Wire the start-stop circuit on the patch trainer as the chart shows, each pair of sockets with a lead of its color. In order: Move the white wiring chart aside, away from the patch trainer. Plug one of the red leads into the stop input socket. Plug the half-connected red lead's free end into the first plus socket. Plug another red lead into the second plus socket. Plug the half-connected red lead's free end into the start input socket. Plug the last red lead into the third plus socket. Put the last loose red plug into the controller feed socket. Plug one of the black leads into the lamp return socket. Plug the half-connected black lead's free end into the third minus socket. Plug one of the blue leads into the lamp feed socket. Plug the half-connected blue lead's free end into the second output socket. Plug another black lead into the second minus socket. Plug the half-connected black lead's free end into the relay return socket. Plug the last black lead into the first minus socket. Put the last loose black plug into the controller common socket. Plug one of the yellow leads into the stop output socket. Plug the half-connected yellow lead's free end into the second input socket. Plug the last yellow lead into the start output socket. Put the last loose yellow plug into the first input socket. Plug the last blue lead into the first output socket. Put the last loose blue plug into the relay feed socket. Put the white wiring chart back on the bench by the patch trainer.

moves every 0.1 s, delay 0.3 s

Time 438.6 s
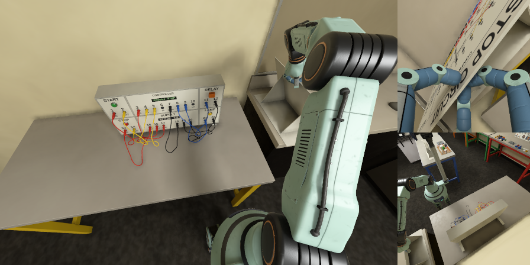C554 R619614402548587510415549482002t500488633i507504633m493504632e567539314 E491554

Rm520487480
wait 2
R507495502
R515490503
R520487504
R521486504
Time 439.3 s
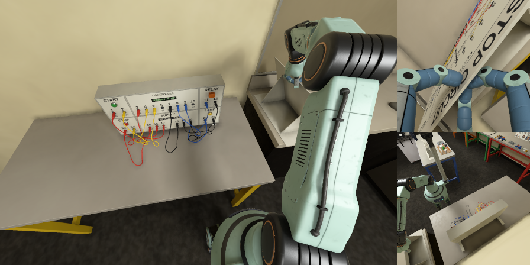C554 R619614402548587510415549482000t500490632i506505632m495505632e567539314 E491554

R519484504
R516481503
R510479501
R504476497
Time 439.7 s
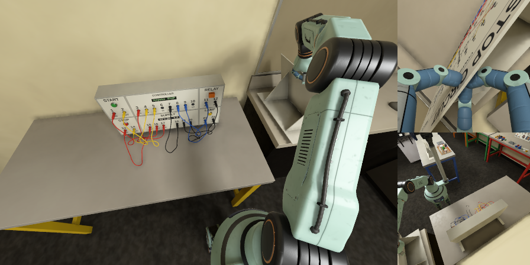C554 R628609404548587510415549482000t500490632i506505632m495505632e570542316 E491554

R499474486500502499500
R495477473500505499500
R491485462500508499500
R488493455500511500500
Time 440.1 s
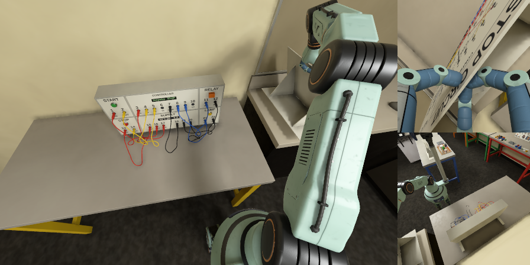C554 R631599403548587510415549482000t500490632i506505632m495505632e573543316 E491554

R487497452500516500500
R487499453499520500500
R487500456499524500500
R487500460499527500500
